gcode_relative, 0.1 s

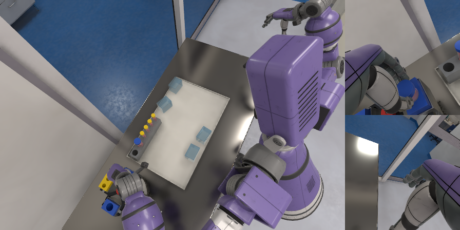R 323 -517 283, 0 0 -100, 96 -27 0, 96, tips 15 -12 123, 21 106 124, 4 106 125, -12 107 122. L 443 422 187, 0 -1 -100, -98 -21 0, 27, tips 15 -25 124, 24 -67 125, 6 -66 125, -10 -43 56. Base. Camera 150 319 1030, 34 -25 -91, -76 -64 -11

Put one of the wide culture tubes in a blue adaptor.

T2 G91 G1 X0.0 Y0.0 Z0.0 A0.0 B0.0 C0.0 S13.0
T2 M100 (thumb) -1.3 8.0 2.0
T2 M100 (index) 0.7 -3.9 1.1
T2 M100 (middle) 0.1 -3.4 1.4
